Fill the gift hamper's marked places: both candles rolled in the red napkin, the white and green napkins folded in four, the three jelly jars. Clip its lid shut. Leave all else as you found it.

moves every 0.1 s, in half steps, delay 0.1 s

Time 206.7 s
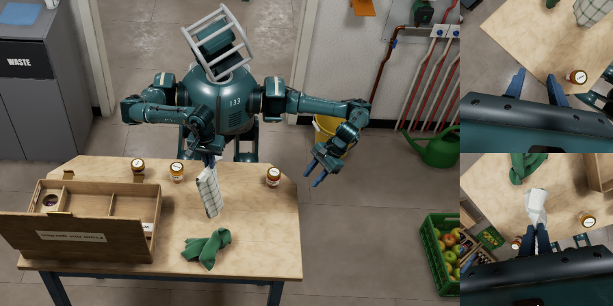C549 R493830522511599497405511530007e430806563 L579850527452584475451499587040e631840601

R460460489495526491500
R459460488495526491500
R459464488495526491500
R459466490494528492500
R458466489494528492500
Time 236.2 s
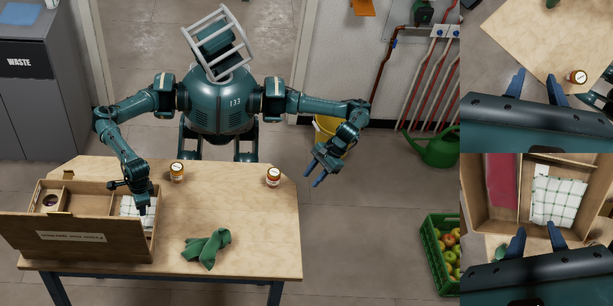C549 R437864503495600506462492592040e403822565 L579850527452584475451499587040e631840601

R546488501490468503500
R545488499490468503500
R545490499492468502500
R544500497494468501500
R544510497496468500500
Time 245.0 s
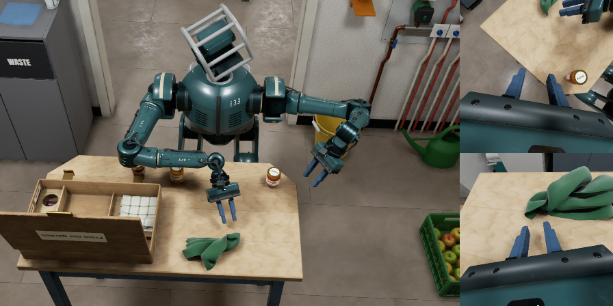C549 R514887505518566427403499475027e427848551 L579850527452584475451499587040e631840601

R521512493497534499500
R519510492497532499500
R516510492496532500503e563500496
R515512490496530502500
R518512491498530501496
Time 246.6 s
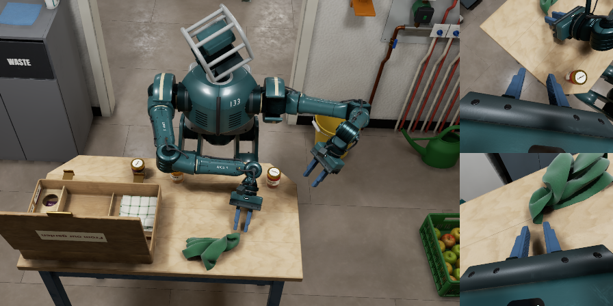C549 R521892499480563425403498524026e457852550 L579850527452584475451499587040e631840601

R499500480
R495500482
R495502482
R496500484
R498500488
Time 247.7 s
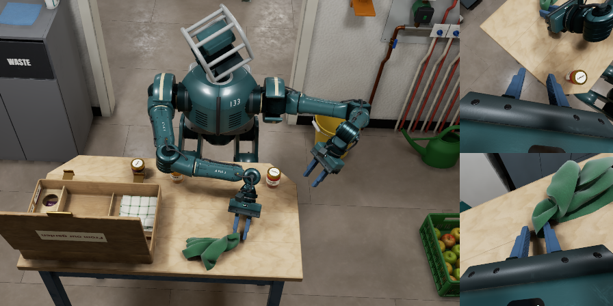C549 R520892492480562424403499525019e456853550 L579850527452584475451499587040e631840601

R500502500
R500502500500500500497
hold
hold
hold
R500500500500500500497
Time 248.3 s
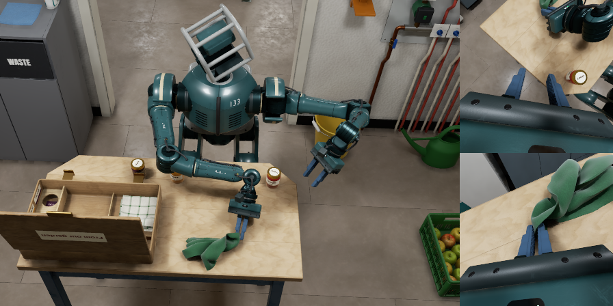C549 R520892492480562424403499525008e456853550 L579850527452584475451499587040e631840601

hold
R498500501500500500506
hold
hold
hold
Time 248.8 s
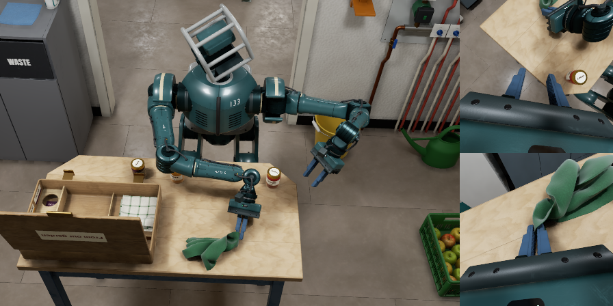C549 R520892492480562424403499525006e456853550 L579850527452584475451499587040e631840601

R499498498500500500497
hold
hold
R500498500500500500505
hold
R500500500500500500495
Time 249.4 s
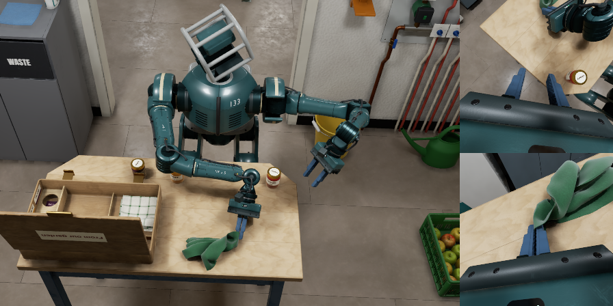C549 R520892492480562424403499525004e456853550 L579850527452584475451499587040e631840601

hold
hold
hold
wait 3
R496482502503494501500e487482498
R492462502507486501500e472470494
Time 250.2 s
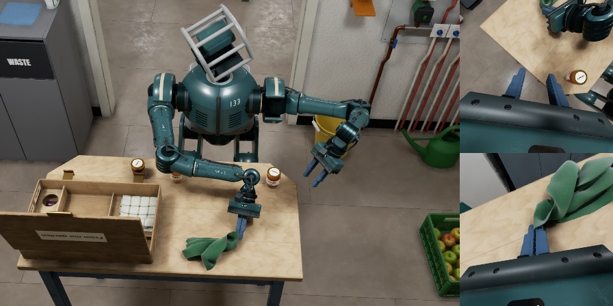C549 R520892492480563424403499524002e455851550 L579850527452584475451499587040e631840601

R489456501511484499500
R489460501511484499500
R488458504508480502500
R485458506508476507500
R485458506512474510500
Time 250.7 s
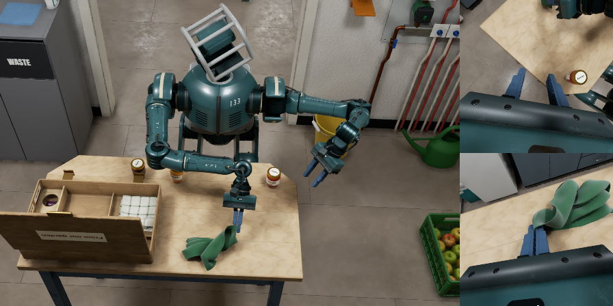C549 R517881493491568427400497509002e447846549 L579850527452584475451499587040e631840601

R486460508512474510500
R487460509509474509500
R484460508509474509500e471468504
R483462507512474510500e473470505
R485462506512474510500
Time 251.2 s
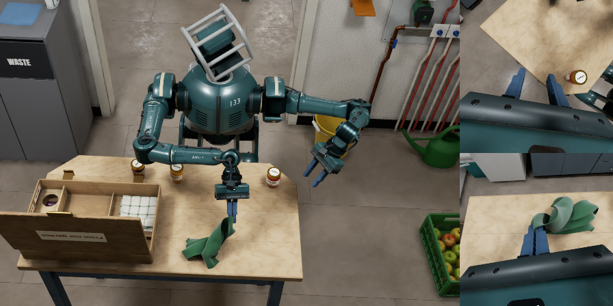C549 R513869495503575434402488482002e436837550 L579850527452584475451499587040e631840601

R486462508512474510500
R485458506510476510500
R487458509507478517500
R488460511502480521500
R488460511501480524500
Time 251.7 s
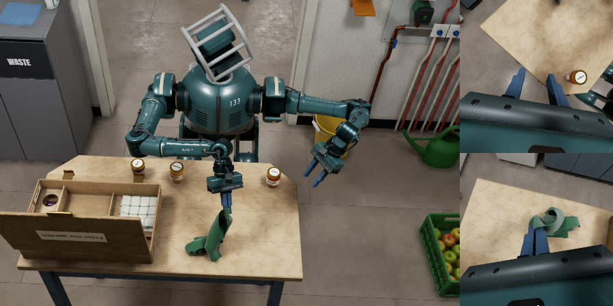C549 R510859498507581442411479459002e434831551 L579850527452584475451499587040e631840601

R487458509501480527500
R489458508501480527500
R489456508500480525500
R489456508501482524500
R490456507501482524500
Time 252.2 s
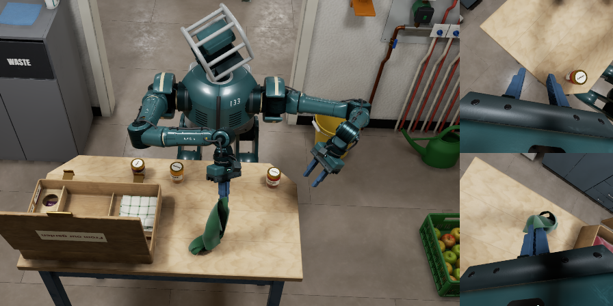C549 R507848500500582443426462444002e436824553 L579850527452584475451499587040e631840601

R494456510501480527500
R492456511501480527500e515464515
R490456510500482525500e513464516
R490458510501482524500e513468516
R490458512501480524500e513468516
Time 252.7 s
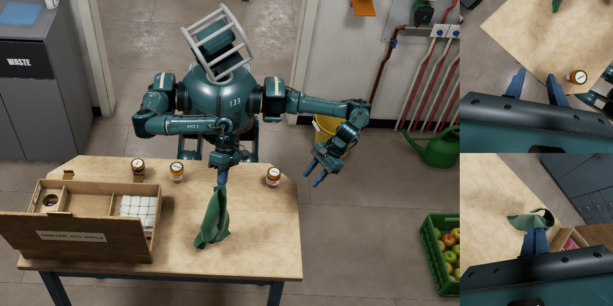C549 R504837503490582443448447433002e440815557 L579850527452584475451499587040e631840601

R490456512500480525500e509462520
R489452513495480525500e505454527
R490448515492480527500e503458528
R492446515489480526500e504464525
R496444514489480526500e504462529
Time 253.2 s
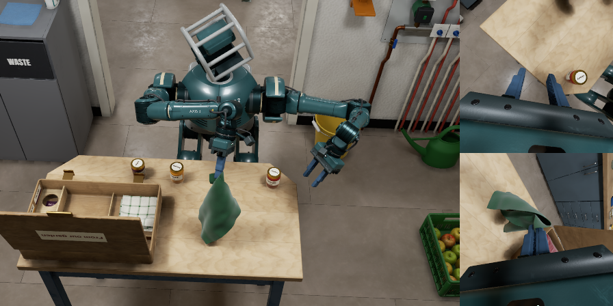C549 R501824507482577439476436427002e442804563 L579850527452584475451499587040e631840601

R495442512489480526500e503456535
R493442513488480524500e499462532
R493442513488480524500e499470528
R494442510488480524500
R497442511489480526500
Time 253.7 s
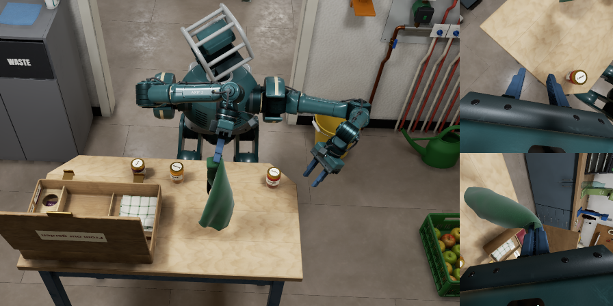C549 R499809510477565427506426433002e442794571 L579850527452584475451499587040e631840601

R498446513490482524500
R498466508494490514500
R499488503
hold
hold
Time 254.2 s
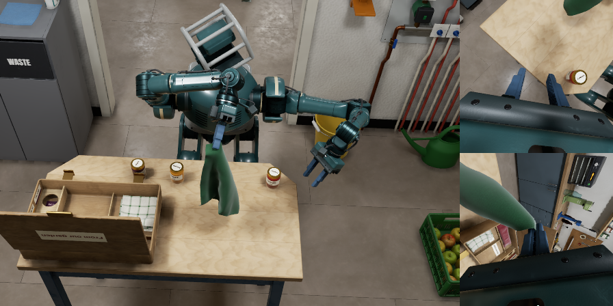C549 R499798512477556420526425439002e442790575 L579850527452584475451499587040e631840601

hold
hold
hold
hold
hold
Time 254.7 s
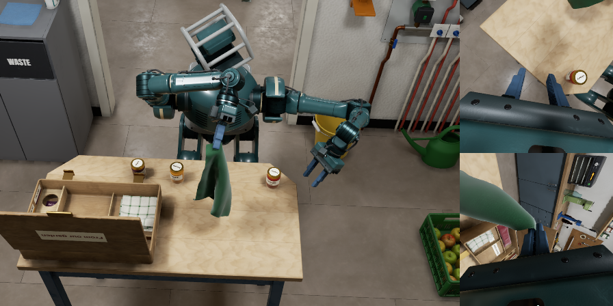C549 R499798513477556420526425439002e443790575 L579850527452584475451499587040e631840601

hold
hold
hold
hold
hold
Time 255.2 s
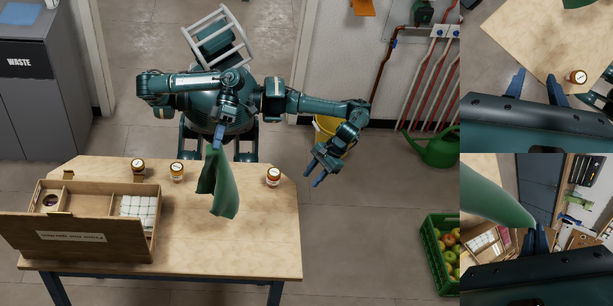C549 R499798513477556420526425439002e443790575 L579850527452584475451499587040e631840601

hold
hold
hold
hold
hold
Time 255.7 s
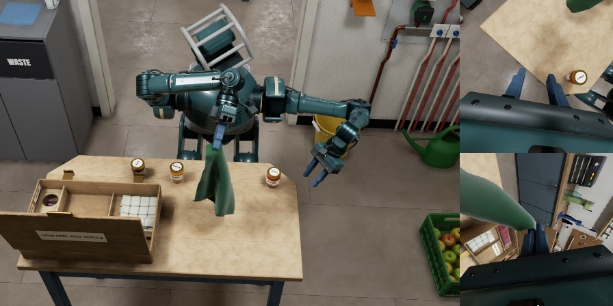C549 R499798512477556420526425439002e442790575 L579850527452584475451499587040e631840601

hold
hold
hold
hold
hold
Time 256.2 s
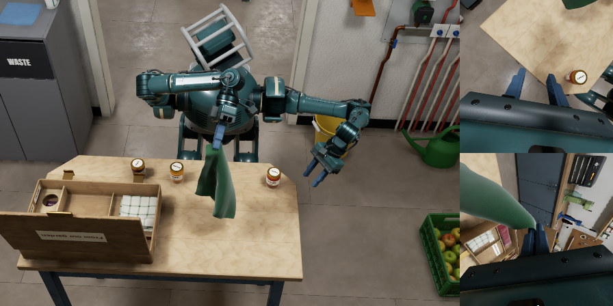C549 R499798512477556420526425439002e442790575 L579850527452584475451499587040e631840601

hold
hold
hold
hold
hold
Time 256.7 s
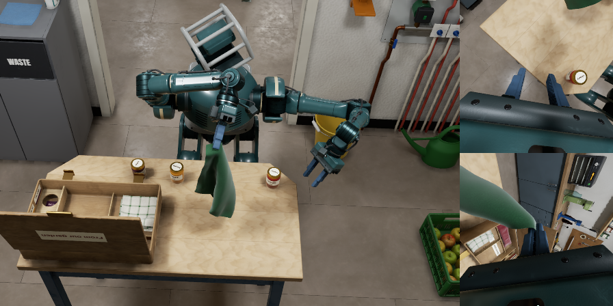C549 R499798513477556420526425439002e442790575 L579850527452584475451499587040e631840601

hold
hold
hold
hold
hold
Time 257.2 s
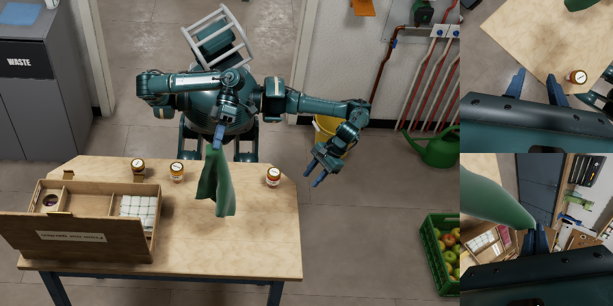C549 R499798513477556420526425439002e442790575 L579850527452584475451499587040e631840601

hold
hold
hold
hold
hold
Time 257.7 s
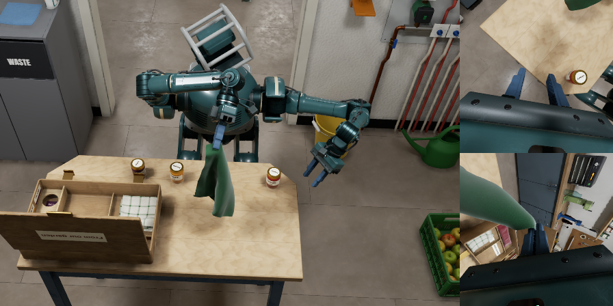C549 R499798513477556420526425439002e442790575 L579850527452584475451499587040e631840601

hold
hold
hold
hold
hold
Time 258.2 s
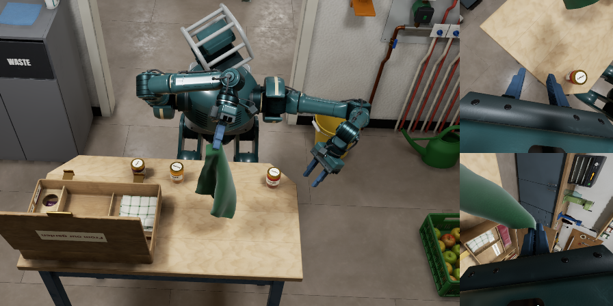C549 R499798513477556420526425439002e442790575 L579850527452584475451499587040e631840601

hold
hold
hold
hold
hold
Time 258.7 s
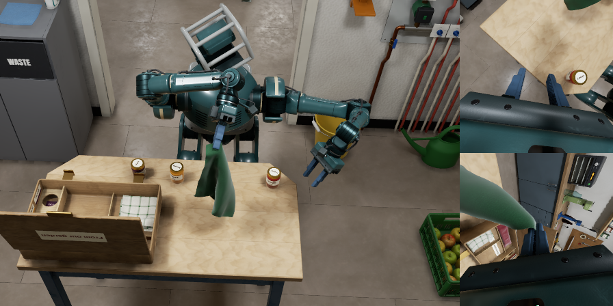C549 R499798513477556420526425439002e442790575 L579850527452584475451499587040e631840601

hold
hold
hold
hold
hold
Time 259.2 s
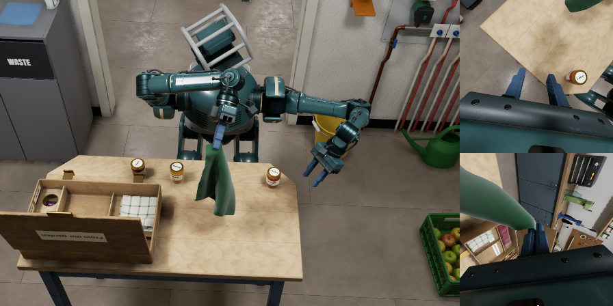C549 R499798513477556420526425439002e442790575 L579850527452584475451499587040e631840601

hold
hold
hold
hold
hold
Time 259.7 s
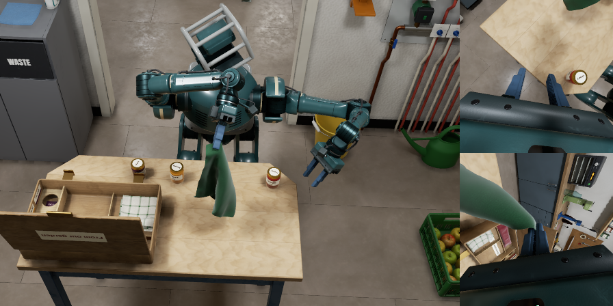C549 R499798513477556420526425439002e442790575 L579850527452584475451499587040e631840601

hold
hold
hold
hold
hold
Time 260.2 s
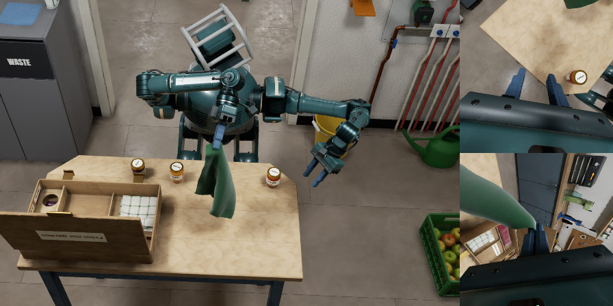C549 R499798513477556420526425439002e442790575 L579850527452584475451499587040e631840601

R499500498496490509500
R498500496492482520500
R495500496492480523500
R496500497492480523500
R497500499492480523500
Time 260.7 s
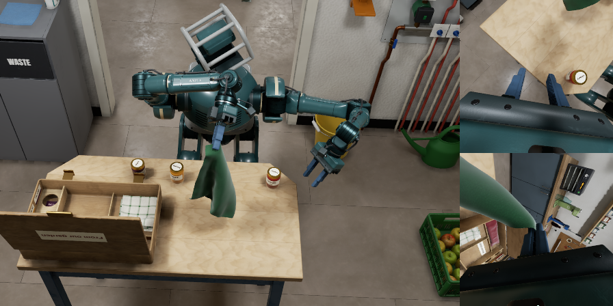C549 R498798512481548414546427449002e438790575 L579850527452584475451499587040e631840601

R497500499493480522500
R499500498494480523500
R499500498492478523500e477496508
R499500498492478523500
R499500498492480523500
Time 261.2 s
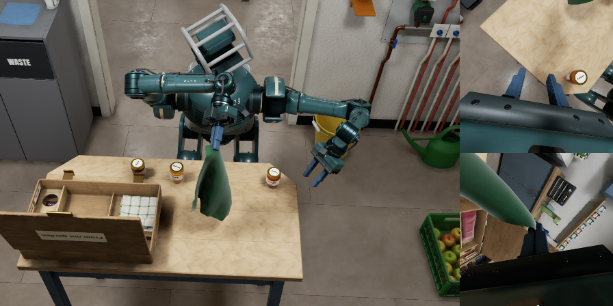C549 R497798511488539409567435464002e433790576 L579850527452584475451499587040e631840601

R501502497495484525500
R499502498495486530500
R499500498496486531500
R501498497496488531500
R501498497495488532500
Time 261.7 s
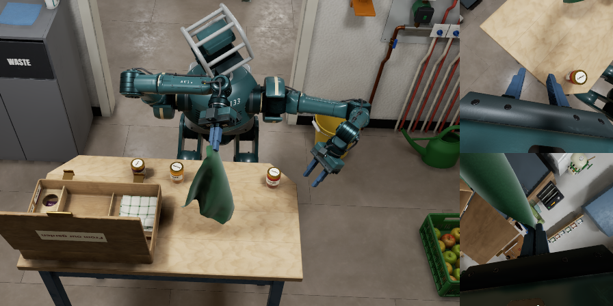C549 R497798511493532406586454478002e429790577 L579850527452584475451499587040e631840601

R502500499495488532500
R500500500496488531500
R500500500496486531500
R499500498496486531500
R499500498496488531500e494492510
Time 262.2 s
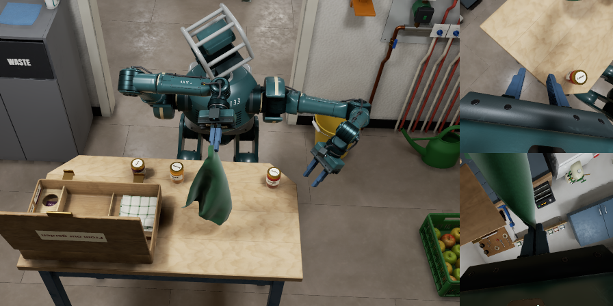C549 R497798510496525403598485492002e427789579 L579850527452584475451499587040e631840601

R501500497496488531500
R502498499496488531500
R499502498496488531500
R498502501496486531500
R498500501496488531500
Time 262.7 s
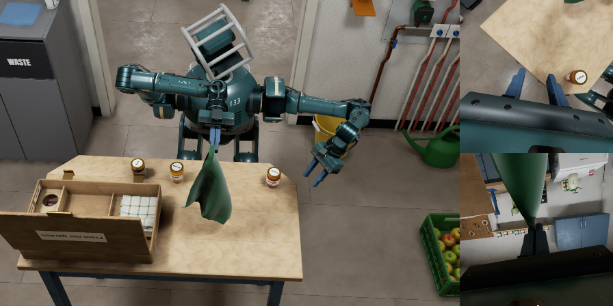C549 R497798510499522402599512502002e426788580 L579850527452584475451499587040e631840601

R500498500497490533500
R500498500497492533500
R500500500496492531500
R499502498496492531500
R500500500496490531500e498492513
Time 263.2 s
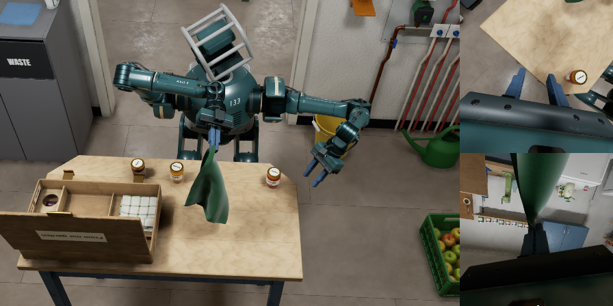C549 R496798510502519402591541510002e424787582 L579850527452584475451499587040e631840601

R501500502497490533500
R501500502497492533500
R500500500496492531500
R500500500496490531500
R500500500497490533500
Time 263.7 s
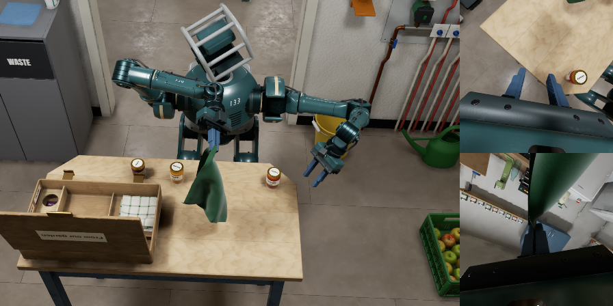C549 R496797510505517402573567515002e423786585 L579850527452584475451499587040e631840601

R500502500497492533500
R500502500496492531500
R500500500497492529500
R500500500499494519500
hold
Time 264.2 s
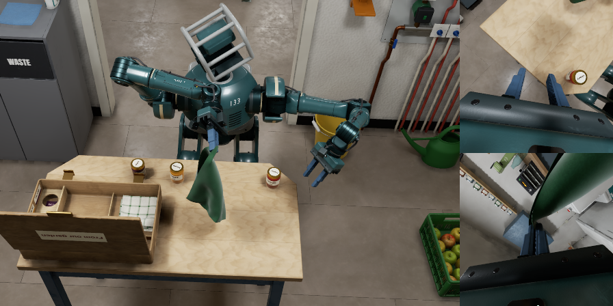C549 R496797510508516402549585518002e422785587 L579850527452584475451499587040e631840601

hold
hold
hold
hold
hold
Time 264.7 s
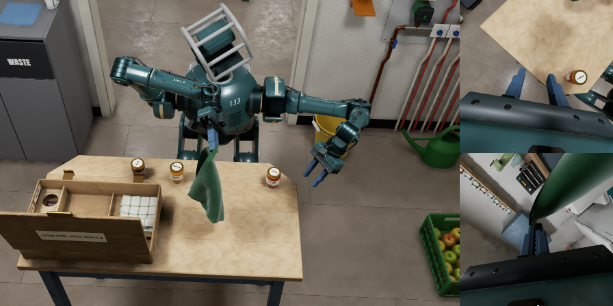C549 R496797510508516402548586518002e422785587 L579850527452584475451499587040e631840601

hold
hold
hold
hold
hold
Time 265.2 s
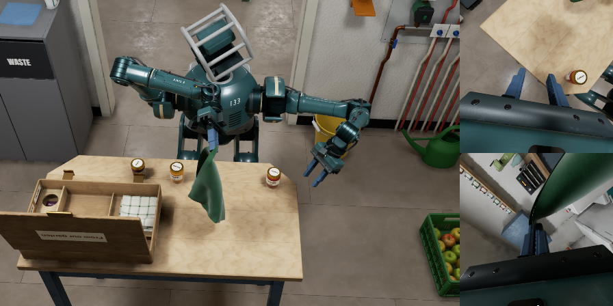C549 R496797510508516402548586518002e422785587 L579850527452584475451499587040e631840601

hold
hold
hold
hold
hold
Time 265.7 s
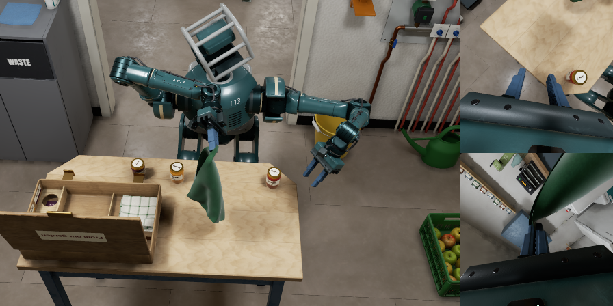C549 R496797510508516402548586518002e422785587 L579850527452584475451499587040e631840601

hold
hold
hold
hold
hold
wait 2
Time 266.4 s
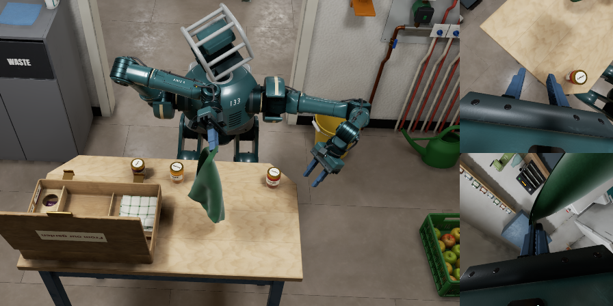C549 R496797510508516402548586518002e422785587 L579850527452584475451499587040e631840601

hold
hold
hold
hold
hold
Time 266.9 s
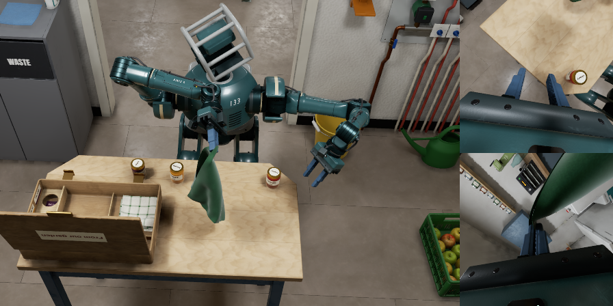C549 R496797510508516402548586518002e422785587 L579850527452584475451499587040e631840601

hold
hold
hold
hold
hold
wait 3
